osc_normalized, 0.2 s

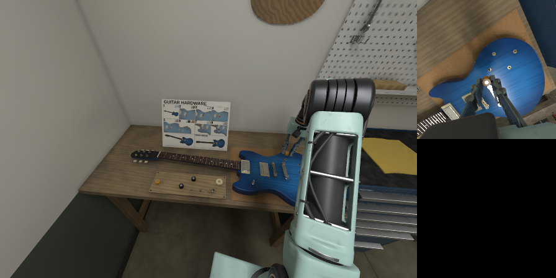R 619 -106 129, 0 0 -100, -15 -99 0, 23. Base. Head 15 42. Camera 1 156 688, 72 19 -67, 26 -97 0

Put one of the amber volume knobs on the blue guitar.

[0.038, -0.081, -0.102, -0.006, -0.010, -0.011, 0.75, 0.000, 0.000, 0.000, 0.000, 0.000]
